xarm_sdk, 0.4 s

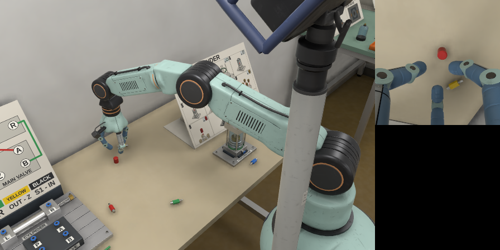R 630 269 73, -1 0 -100, 99 -10 0, 36, tips 0 -26 147, 22 13 146, -23 13 147. Base. Camera -307 653 916, 64 -47 -61, -60 -80 0
arm.set_servo_cartesian([629.5, 268.7, 73.4, -179.7, 0.3, 84.1])
arm.set_gripper_position(215)
arm.move_thumb(0.0, -25.8, 146.6)
arm.move_index(22.4, 12.9, 146.4)
arm.move_middle(-22.7, 13.0, 146.9)
base.move(0.0, 0.0, 0.0)

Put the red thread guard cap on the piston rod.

arm.set_servo_cartesian([635.2, 280.7, 58.9, -180.0, -0.1, 83.6])
arm.set_gripper_position(213)
arm.move_thumb(0.0, -25.6, 146.6)
arm.move_index(22.5, 12.9, 146.4)
arm.move_middle(-22.9, 13.0, 146.9)
base.move(-0.1, 0.0, 0.0)
